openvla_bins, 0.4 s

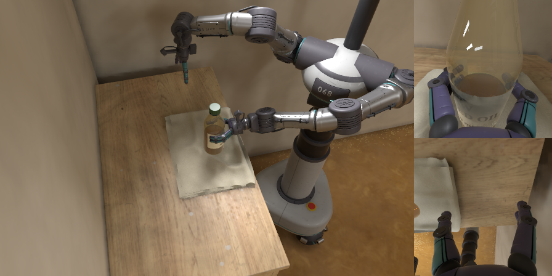R -81 -221 1164, -7 61 79, -29 -77 57, 83, tips 0 -50 96, 8 50 97, -8 49 97. L 12 -22 1064, -98 19 -5, -19 -77 61, 51, tips 0 31 95, 8 -31 97, -8 -31 97. Camera 1790, 0 -62 -78

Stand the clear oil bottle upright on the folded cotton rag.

128 128 128 128 128 128 255 128 128 128 128 128 128 128 128 128 128 128 128 128 128 128 159 128 154 135 128 104 134 128 104 134
